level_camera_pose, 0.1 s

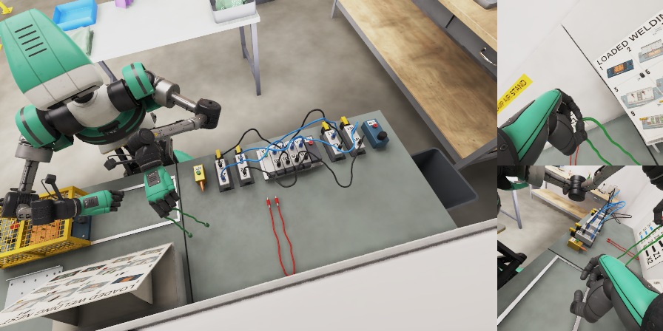R -575 796 286, -9 97 25, 94 0 34, 11, tips 17 28 106, 17 66 108, 6 43 74, -10 40 66, -21 39 59. L -301 665 197, 16 91 -39, -35 42 84, 0, tips 17 -38 107, 19 -53 108, 7 -45 63, -10 -43 56, -22 -42 51. Base. Camera 992, -8 89 45, 100 9 0
R356699322491597525594500534011t500500500i500500500m500500500r500500500l500500500 L425666299516591461465542584000t500500500i500500500m500500500r500500500l500500500 B500500500

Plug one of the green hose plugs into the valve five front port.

Ri499500500l500500499 L425665299516591461465542584000t503483488i504516489l501501501
